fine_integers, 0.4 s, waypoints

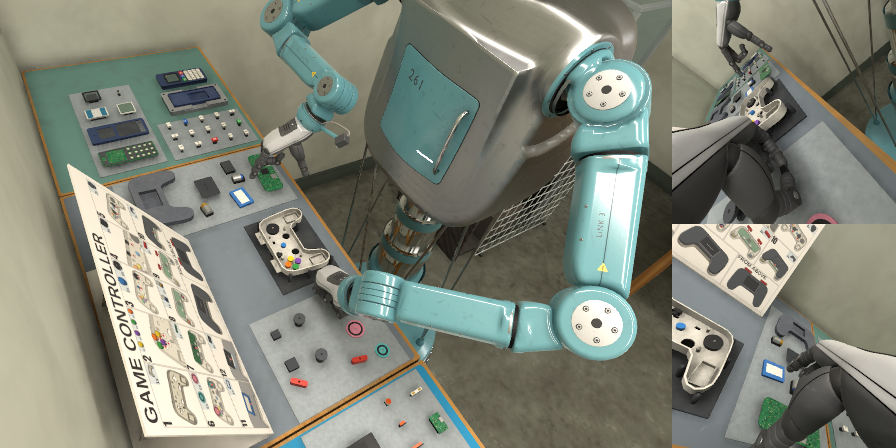R 329 -161 68, 0 1 -100, 95 -31 0, 72, tips 15 -12 123, 15 105 124, 6 44 74. L 368 143 -4, 0 0 -100, -9 100 0, 2, tips 17 -33 106, 18 -57 107, 6 -43 72. Base. Camera 687 462 756, -44 -49 -76, -84 52 15
32930,-16102,6839,-25406,-18400,-97,7198,1516,-1229,12299,1510,10546,12366,607,4392,7448,36769,14299,-396,-1444,31373,12,196,1715,-3321,10645,1848,-5716,10741,648,-4319,7152,0,0,0

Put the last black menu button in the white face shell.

32942,-16111,6858,-25407,-18400,-96,7199,1501,-1190,12311,1500,10570,12415,609,4391,7436,36768,14294,307,-1442,31372,9,0,1812,-3531,10559,1829,-5606,10700,644,-4317,7064,-21,18,0
